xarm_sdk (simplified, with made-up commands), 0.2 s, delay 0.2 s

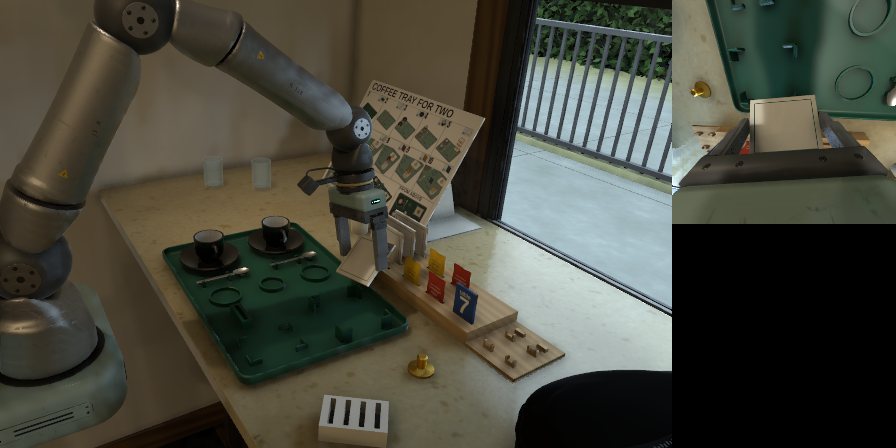R 543 -116 89, 4 -21 -98, -2 98 -21, 99. Base. Camera 39 -835 566, 48 77 -43, 86 -51 3
arm.set_servo_cartesian([543.5, -116.3, 89.0, -167.7, 2.2, -178.2])
arm.set_gripper_position(767)
base.move(0.0, 0.0, 0.0)

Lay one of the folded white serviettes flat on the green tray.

arm.set_servo_cartesian([503.0, -154.2, 77.6, -175.3, -29.5, -181.6])
arm.set_gripper_position(722)
base.move(0.0, -0.2, 0.0)
